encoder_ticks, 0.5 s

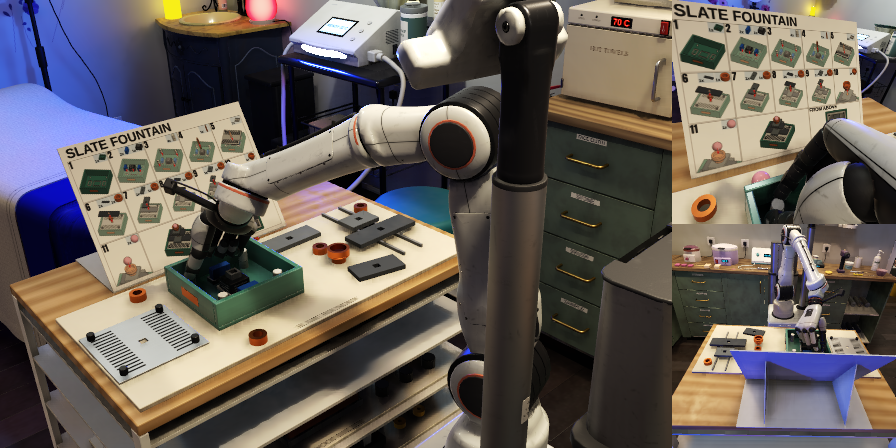R joints -14 3 114 -51 31 91, 682 121 61, 32 34 -88, 74 -67 2, 2, tips 22 49 176, 23 82 177, 9 62 99, -14 57 87, -30 57 79. Torso joints 350. Base. Camera -447 727 740, 68 -59 -43, -67 -74 -5
1883,2082,3346,1464,2398,3087,2,22,49,176,23,82,177,9,62,99,-14,57,87,-30,57,79,350,0,0,2048

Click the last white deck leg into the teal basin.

1880,2087,3348,1458,2395,3097,0,23,66,171,24,69,173,9,63,91,-14,59,81,-31,59,73,350,0,0,2048
